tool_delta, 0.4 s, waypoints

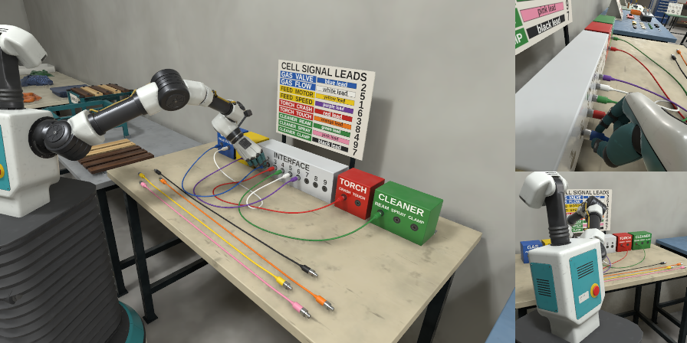R 24 529 1217, 41 87 29, 57 0 -82, 0, tips 14 36 123, 16 59 125, 6 45 62, -10 43 56, -22 42 51. Base. Camera 587, 0 42 91, 100 -1 0

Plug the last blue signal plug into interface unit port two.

R504501502501501498499t509530486i507468483m500500501r500500500l501499500 B500500500
